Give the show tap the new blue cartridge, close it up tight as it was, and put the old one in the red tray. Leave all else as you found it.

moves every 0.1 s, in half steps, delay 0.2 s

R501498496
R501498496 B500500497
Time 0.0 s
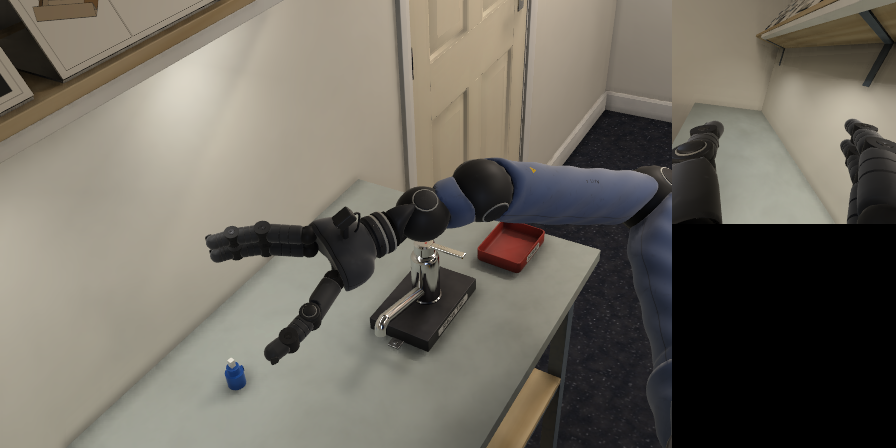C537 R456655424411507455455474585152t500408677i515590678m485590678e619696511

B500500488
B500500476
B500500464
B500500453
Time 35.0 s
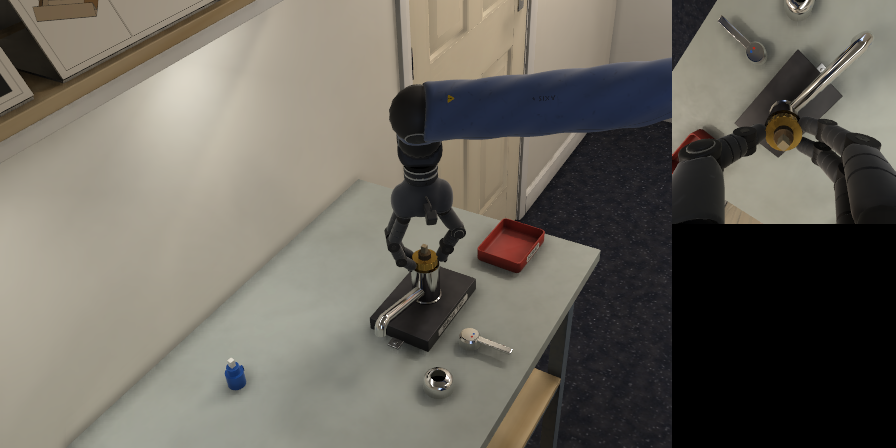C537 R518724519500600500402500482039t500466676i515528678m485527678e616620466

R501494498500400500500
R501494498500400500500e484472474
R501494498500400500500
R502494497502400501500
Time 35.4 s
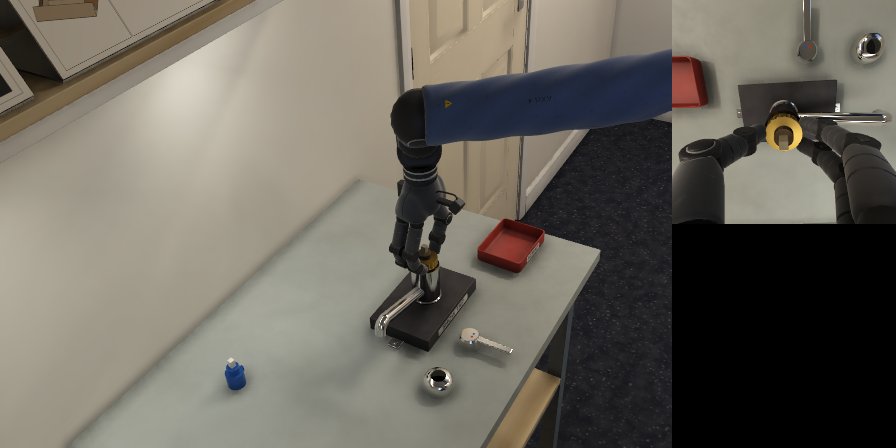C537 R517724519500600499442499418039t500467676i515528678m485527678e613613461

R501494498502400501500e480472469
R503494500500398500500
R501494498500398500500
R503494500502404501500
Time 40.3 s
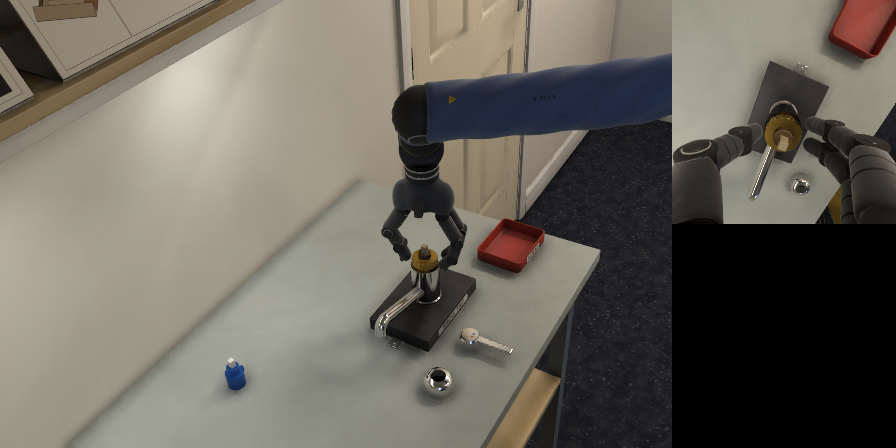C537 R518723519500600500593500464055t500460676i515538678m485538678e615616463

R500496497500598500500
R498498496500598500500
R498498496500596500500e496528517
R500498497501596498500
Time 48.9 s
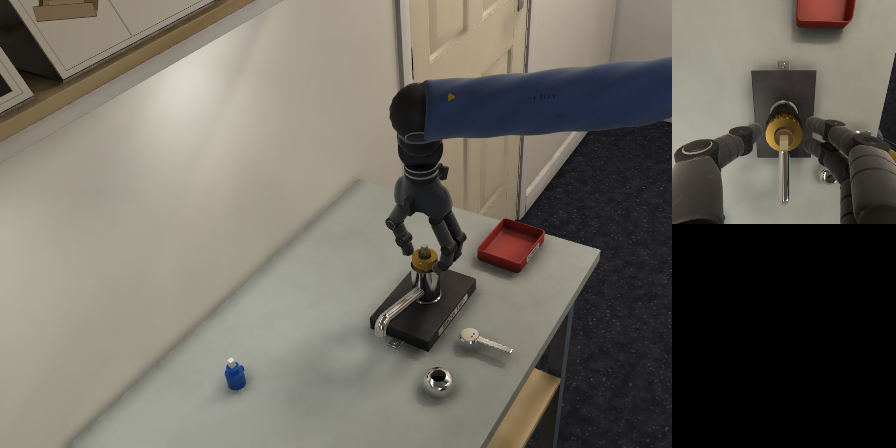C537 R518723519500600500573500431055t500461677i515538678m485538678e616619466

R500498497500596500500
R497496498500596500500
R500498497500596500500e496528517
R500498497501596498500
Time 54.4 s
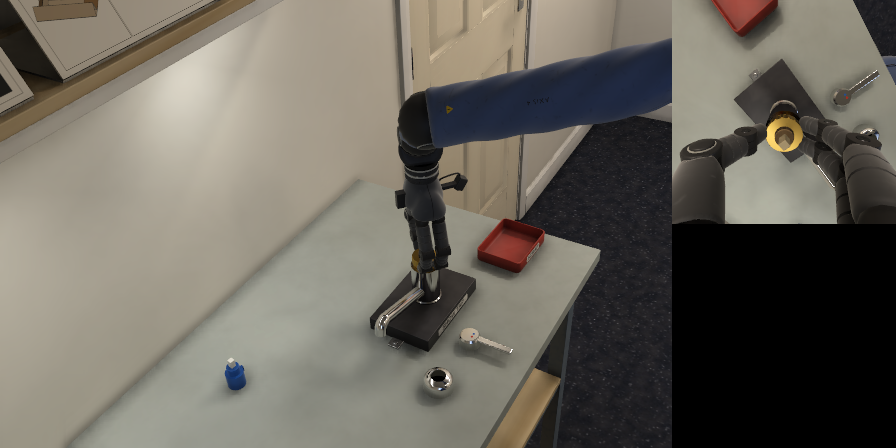C537 R518723519500600499534499406039t500467676i515528678m485529678e608603450

R502492497500408500500
R501490498500408500500
R501490498500410500500
R502490497500410500500
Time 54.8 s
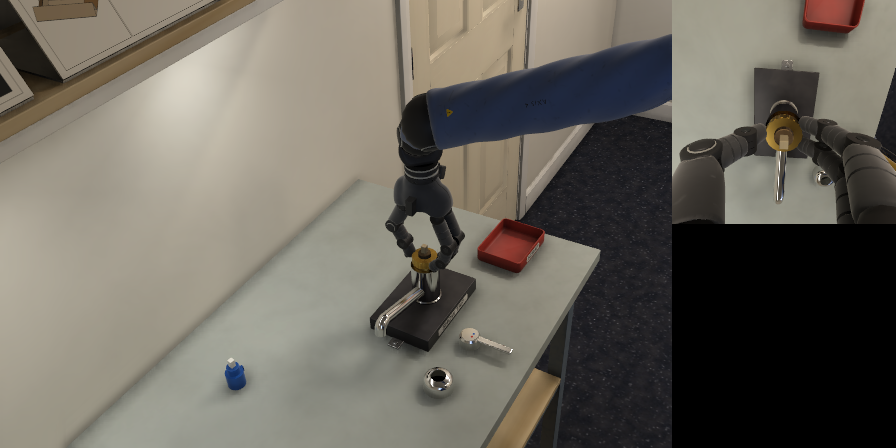C537 R518723519500600500588500452039t500467676i515528678m485528678e606601447

R501490498500408500500
R501490498502408501500
R502490497503410500500
R502490497501410498500
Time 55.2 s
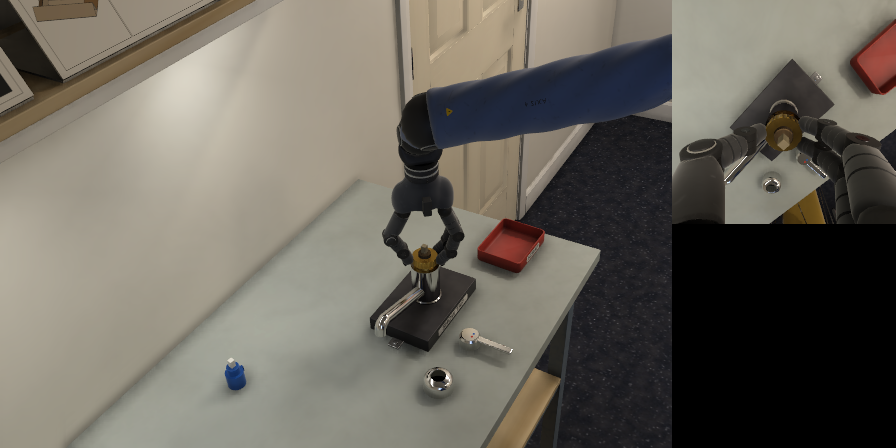C537 R518723519500600499598500520039t500467676i515528678m485528678e606601447

R501490498500408500500
R501490498500408500500
R502490497500416500500
R501490498501448498500
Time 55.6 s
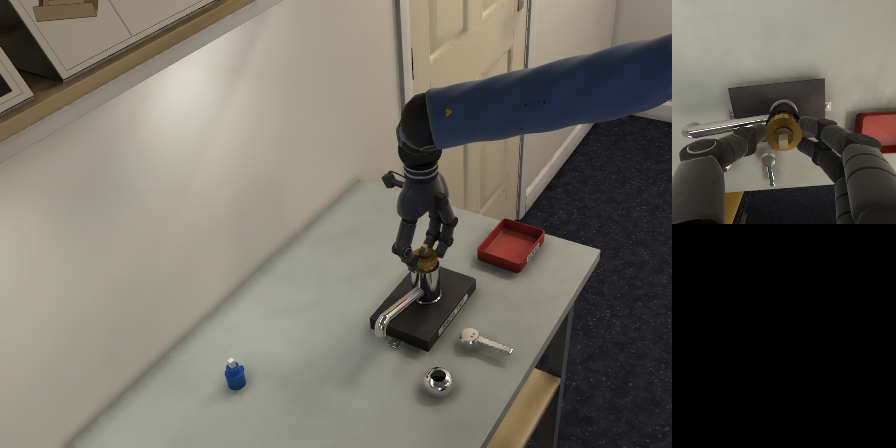C537 R518723519500600500562501579039t500467676i515528678m485528678e606600447

R501490498501482498500
hold
hold
R500496497500500500500
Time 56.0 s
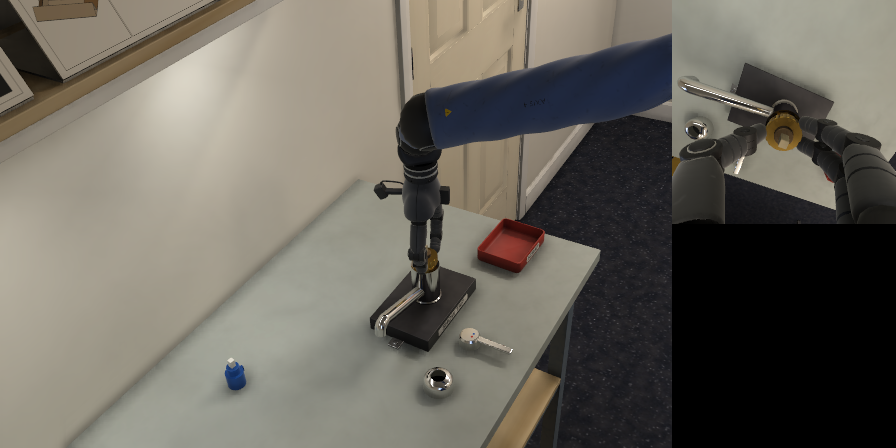C537 R517723519500600500525500597039t500467676i515528678m485528678e605600447

hold
hold
hold
R500498497500500500500
hold
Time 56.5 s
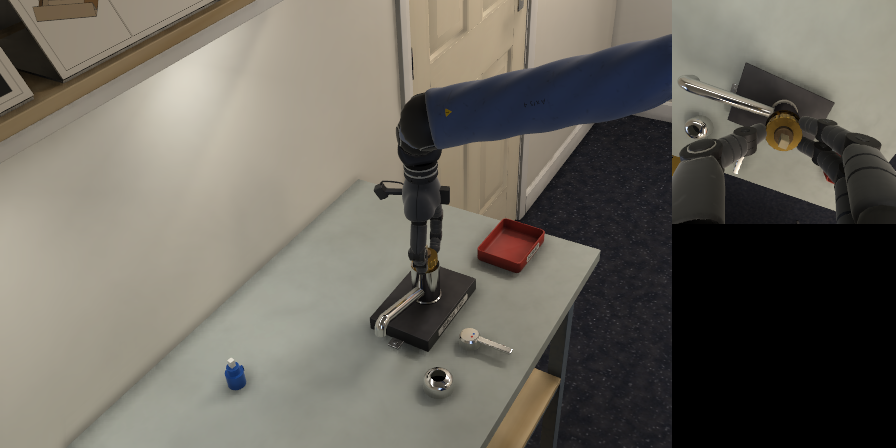C537 R517723519500600499524500597039t500467676i515528677m485528678e605601447

hold
hold
R500498497500500500500
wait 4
R501492498500508500500t500513496i500491497m500490497
R502490497500518500500t500501500i500499500m500499500
R502490497503524500500t500499500i500501500m500501500e511516520
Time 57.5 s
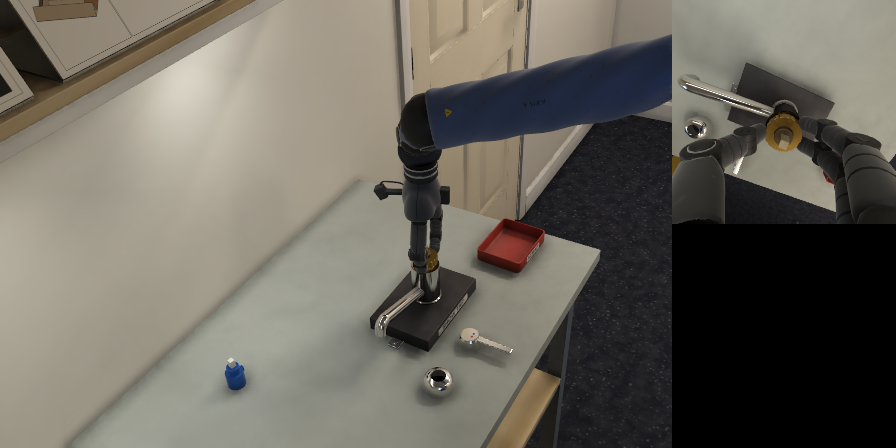C537 R517723519500600499524501597039t500467676i515528677m485528678e605601447

R502490497503530500500t500498500i500503500m500503500
R501494498500548500500t500497500i500503500m500504500
R498496499500570500500t500495500i500507500m500508500
R497500498500588500500t500495499
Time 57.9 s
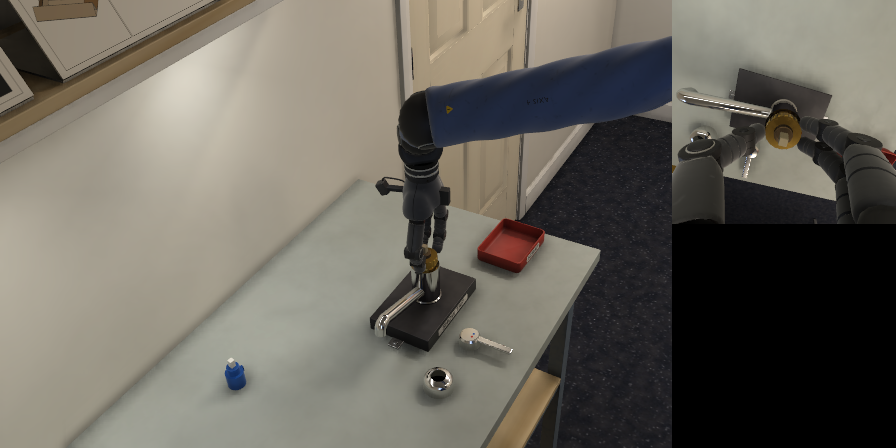C537 R518722519500600500540500592043t500464677i515530678m485529678e608603450

R498500496500600500500t500497499i500505500
R498498496500604500500t500501500
R498496496500602500500
R498498496498602499500
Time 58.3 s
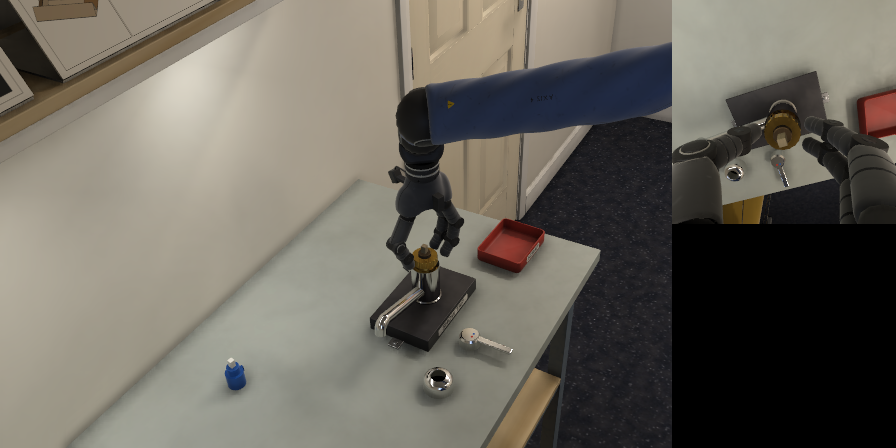C537 R518722519499600500587500549055t500459676i515536678m485537678e612608456

R500500497500602497500
R498498499501602498500e502532526
R497498498500600500500
R498498496500600500500
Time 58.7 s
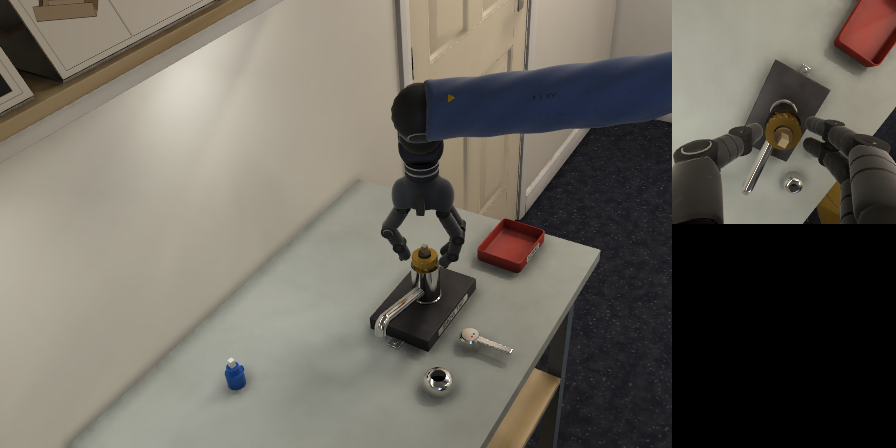C537 R518722519500600500596500473054t500461677i515537678m485537678e615616463

R500500497501598498500e500532522
R500498497501596498500
R498496496500596500500
R498496499500598500500e500528517
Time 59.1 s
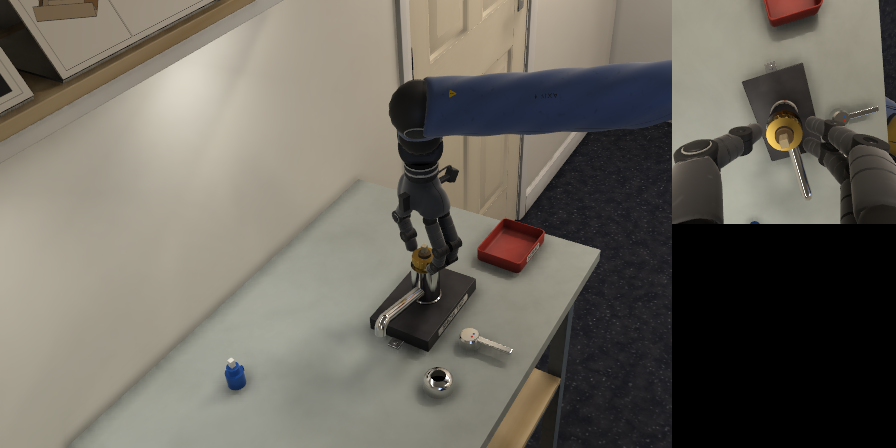C537 R518722519500600500550500414054t500461677i515537678m485537678e617622468

R500498497500598500500
R498498496500596500500
R498498496500594500500e497526515
R500500497500592500500e493516510
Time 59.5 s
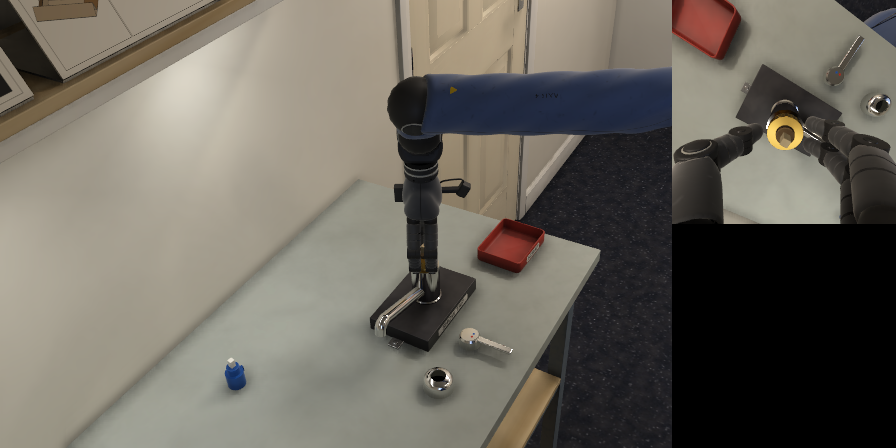C537 R518722519500600500478500402054t500461677i515537678m485537678e618627471

R500498497501592498500e495508504
R498496496500592500500e493506503
R498496496500594500500e496506502
R500496497500594500500e496506502
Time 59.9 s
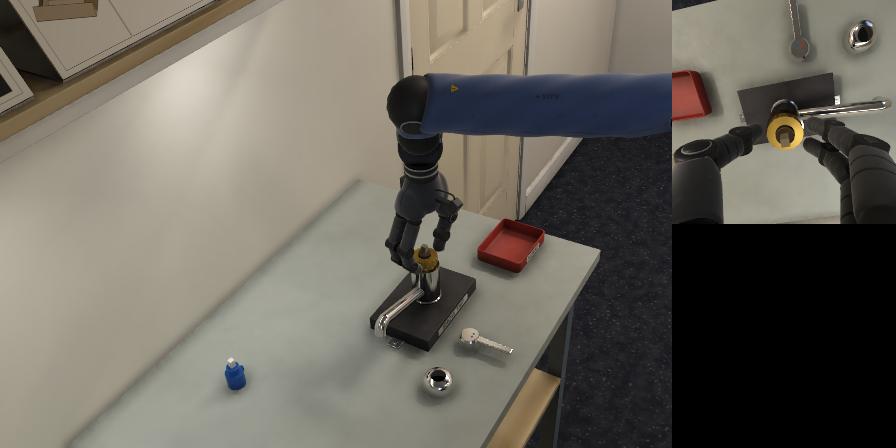C537 R518722519500600500420500441054t500461677i515537678m485537678e619630473

R500498497500592500500e496504502
R500498497500592500500e496504502
R500496497502592501500e497506505
R500496497502592501500e498506503
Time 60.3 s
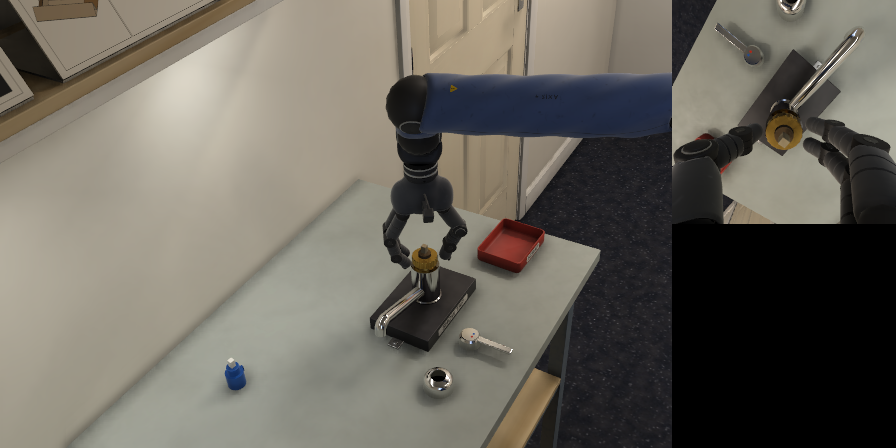C537 R518722519500600500400500508054t500461677i515537678m485537678e618630473

R500498497500592500500e496506502
R498498496500594500500e493506503
R498498496500594500500e495504504
R500498497500578500500
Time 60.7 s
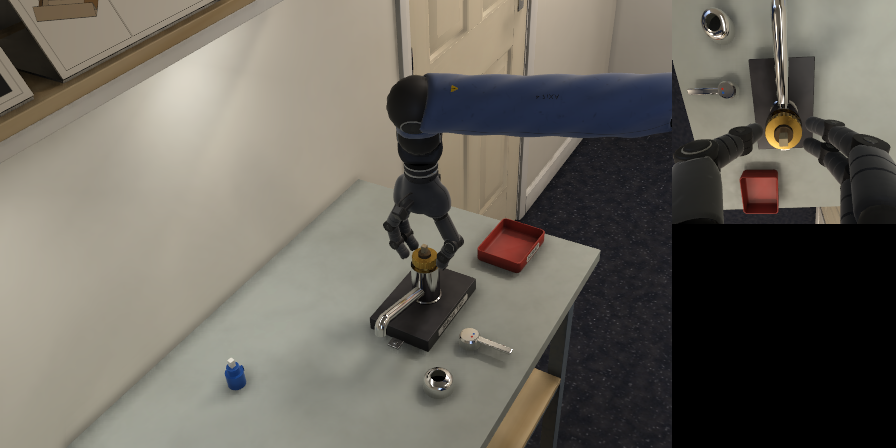C537 R518722519500600500430500571054t500461677i515537678m485537678e619631473

R500496497500540500500e498506503
R500498497500510500500
hold
hold
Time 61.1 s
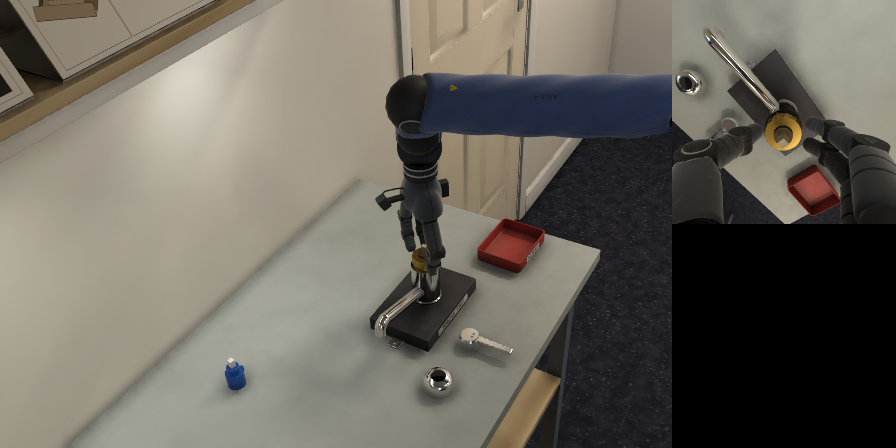C537 R518722519500600499476501597054t500461677i515537678m485537678e618631474

Rt500505500i500495500m500495500
hold
Rt500505500m500495500
Rt500500499i500495500m500495500
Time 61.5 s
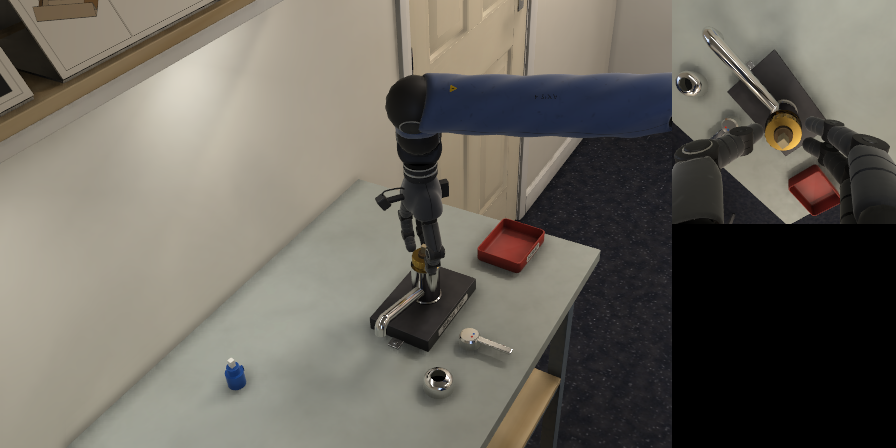C537 R518722519500600499476501597050t500463677i515535678m485535678e618631473

Rt500499500i500496500m500495500
Ri500496500m500495500
Ri500496500m500495500
Ri500496500m500501500
R500496497500496500500t500504499i500499499m500498499
R501496496500486500500t500513497i500492498m500491497e494484488
